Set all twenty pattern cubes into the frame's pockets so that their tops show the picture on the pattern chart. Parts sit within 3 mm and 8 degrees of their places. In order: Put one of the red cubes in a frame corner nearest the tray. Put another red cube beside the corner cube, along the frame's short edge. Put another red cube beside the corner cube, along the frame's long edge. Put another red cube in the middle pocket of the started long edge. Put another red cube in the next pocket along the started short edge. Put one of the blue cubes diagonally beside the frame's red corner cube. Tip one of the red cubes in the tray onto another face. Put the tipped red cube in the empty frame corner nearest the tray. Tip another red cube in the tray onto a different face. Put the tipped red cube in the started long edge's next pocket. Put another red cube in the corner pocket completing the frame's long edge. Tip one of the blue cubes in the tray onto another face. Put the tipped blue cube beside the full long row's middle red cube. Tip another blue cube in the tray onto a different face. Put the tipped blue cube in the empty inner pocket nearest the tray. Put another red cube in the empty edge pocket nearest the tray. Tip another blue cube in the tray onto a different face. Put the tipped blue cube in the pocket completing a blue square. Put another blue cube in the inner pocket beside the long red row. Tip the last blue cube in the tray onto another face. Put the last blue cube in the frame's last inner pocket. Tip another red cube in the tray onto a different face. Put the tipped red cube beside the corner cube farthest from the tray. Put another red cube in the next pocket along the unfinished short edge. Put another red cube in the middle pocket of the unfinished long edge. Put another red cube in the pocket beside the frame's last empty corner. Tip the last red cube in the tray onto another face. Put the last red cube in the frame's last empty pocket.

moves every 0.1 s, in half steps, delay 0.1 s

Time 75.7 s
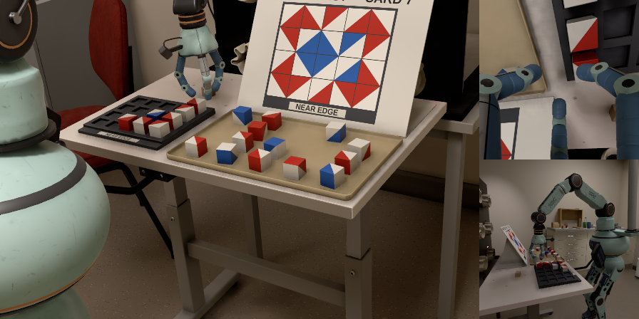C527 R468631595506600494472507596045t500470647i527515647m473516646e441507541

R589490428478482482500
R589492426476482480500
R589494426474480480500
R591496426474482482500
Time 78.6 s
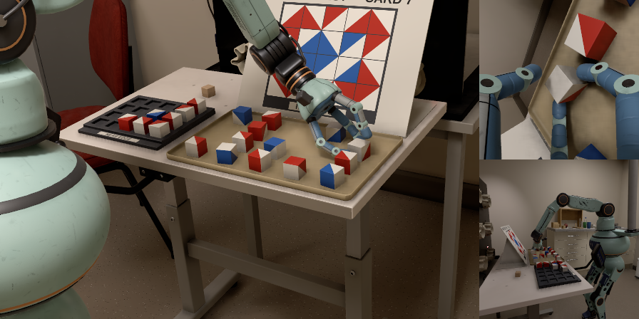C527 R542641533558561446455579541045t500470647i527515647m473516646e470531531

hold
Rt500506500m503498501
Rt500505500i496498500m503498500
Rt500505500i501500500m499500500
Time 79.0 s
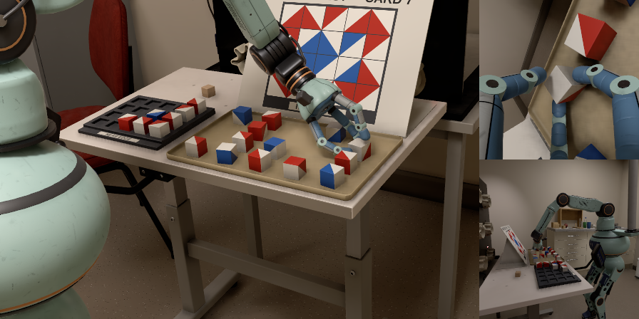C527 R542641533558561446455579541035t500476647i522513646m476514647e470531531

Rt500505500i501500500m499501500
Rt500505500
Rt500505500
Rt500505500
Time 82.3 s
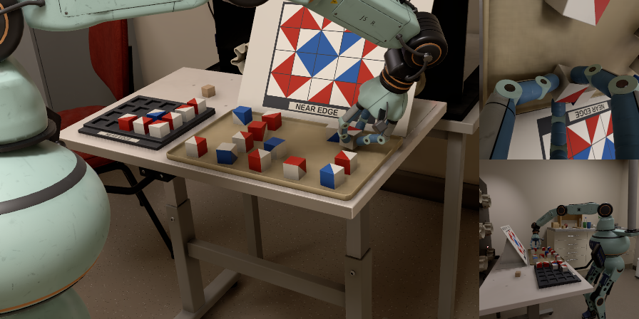C527 R544642540461585536438447558023t500491645i521511646m477512646e495547495

hold
hold
hold
Rt500498500i501501500m499501500
hold
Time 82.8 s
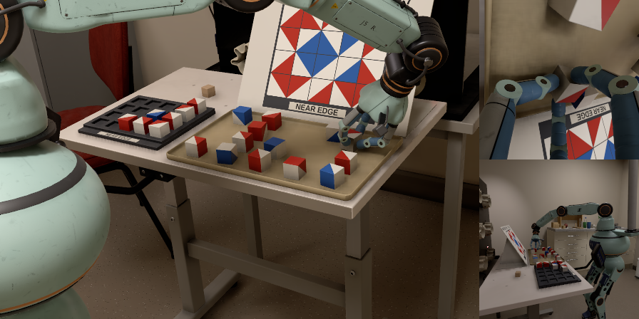C527 R544643540461585536438447558023t500491645i521511646m477513646e495548494

Ri502501500m499501500
Rt500499500m499501500
Ri501501500m499501500
Ri501501499m498501499
Rt500499501i501501500m498501500
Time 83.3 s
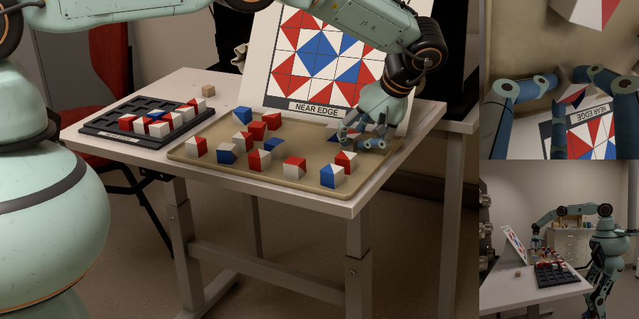C527 R544643540461585536438447558028t500489645i523513646m474514646e495548494

Rt500498501i502502500m497502500
Rt500498501i503502501m497502501
hold
Ri502502501
Ri502502500m499501500
R500496500t500487501i499500500m504498500
R500482500t500482501i500500499m503499500
R502464498t500485500m502499500
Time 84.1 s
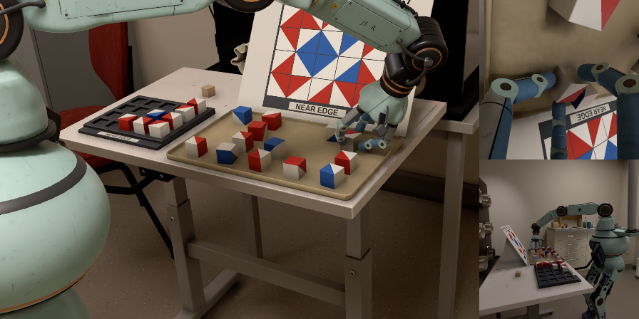C527 R544643540461585536438447558037t500484646i527516647m471516647e495548494

R502450496
R502444496
R502462500492506499500i500500501
R498488502482514498500
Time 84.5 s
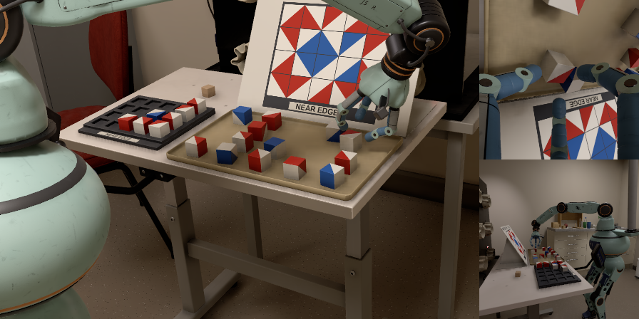C527 R544633539461585536438447558045t500469647i527515646m474515647e495539494

R493502505472526496500
R493502507464534493500
R491504509461540488500
R489506511459546484500
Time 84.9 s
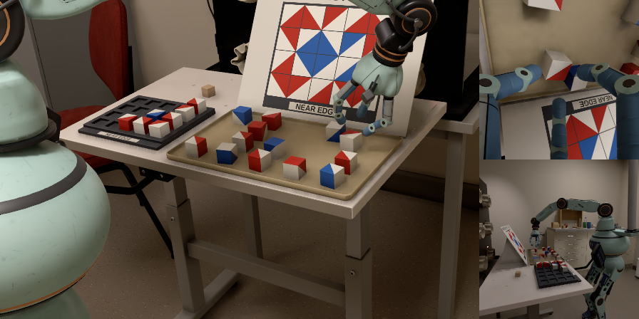C527 R544632540469592525448461577045t500469647i527516647m474515647e492531499

R489506511464546481500
R489506509470544477500
R491508507478538478500
R492506505486532481500
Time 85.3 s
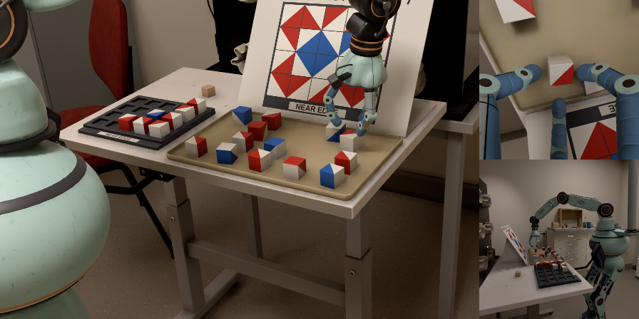C527 R542634541488599507475490596045t500469647i526515647m474515647e486520506

R493506505491522487500
R498504504495514492500
R498502502496506496500
hold
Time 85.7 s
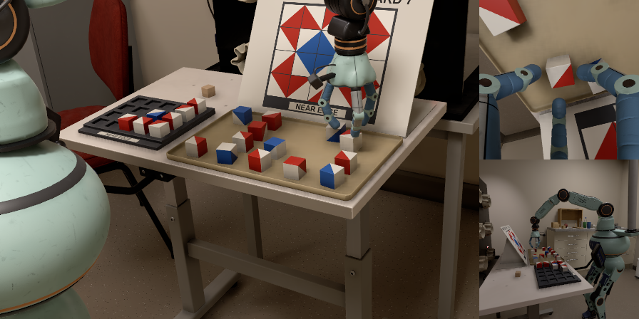C527 R541635542500600501492499600045t500469647i526515647m474515647e482517510

hold
hold
R502516498500504500500
R502528498500506500500
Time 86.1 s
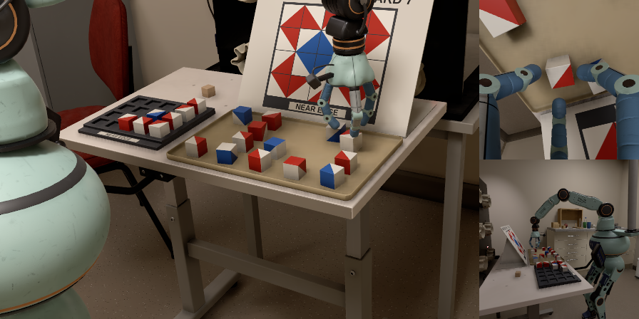C527 R541635542500600500493500600045t500469647i526515647m474515647e482516510

R500530500
R500522500
R500514500
R500504500
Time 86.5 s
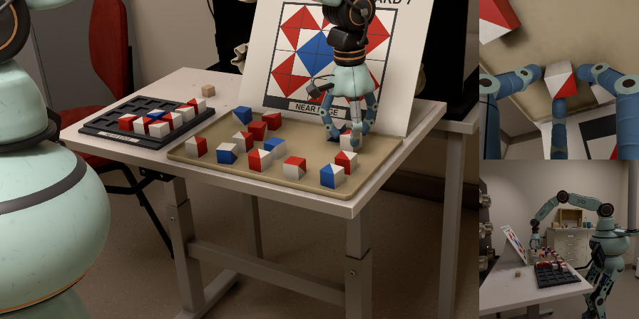C527 R541641542500600500495500600045t500469647i526515647m474515647e483521511

hold
hold
Rt500505500i495497500m504498500
hold
Rt500505500i495497500m504498500
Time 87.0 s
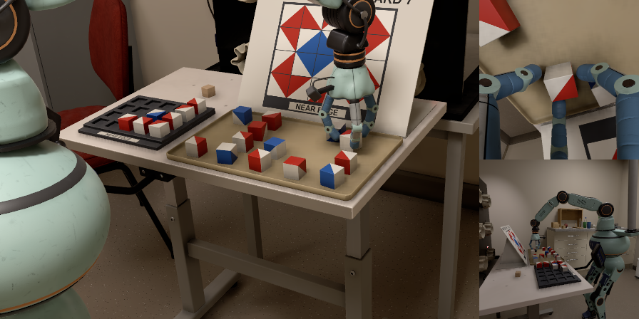C527 R541641542500600500495500600043t500470647i526515647m474515647e483521511

Rt500505500i495497500m504497500
Rt500500499i499499499m504497500
Rt500503499i495497498m504498499
Rt500505498i493496497m506497497
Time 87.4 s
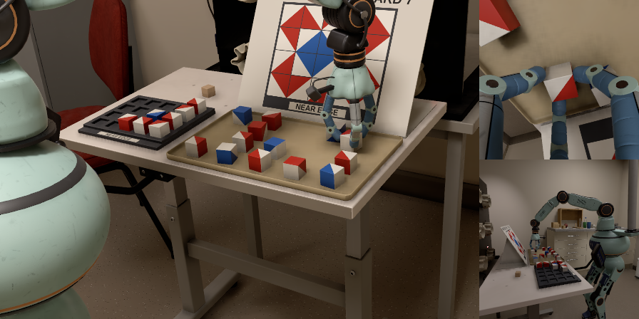C527 R541641542500600500495500600035t500474647i522513648m477513647e483521511

Rt500505499i494497498m504498498
R500494500t500503499i495497498m503498498
R500480500t500503499
R500464500
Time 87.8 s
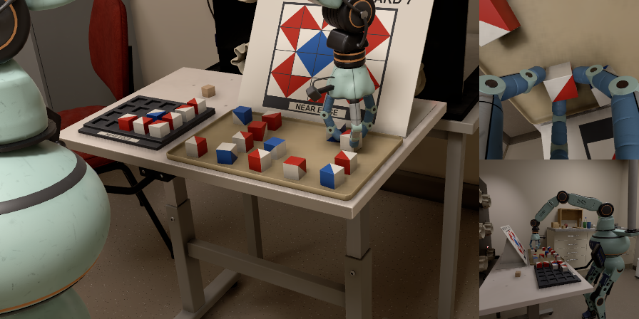C527 R541641542500600500495500600035t500474647i521513647m478513647e483521511

R500452500i496497498
R490452503
R473466510
R450476520500502500500
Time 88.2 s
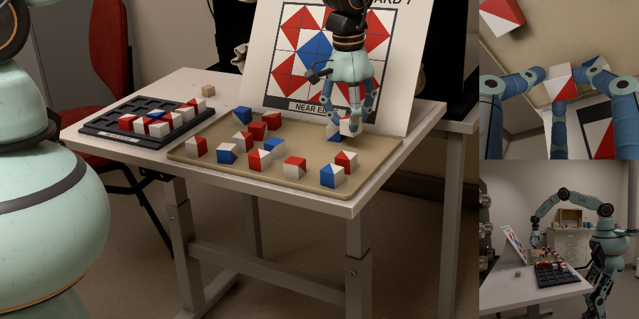C527 R540632542500600500495500600035t500474647i521512647m478513646e481514510

R427482530
R404484538500502502500t500504499
R390486542m504497499
R383486546i495496498m505497498
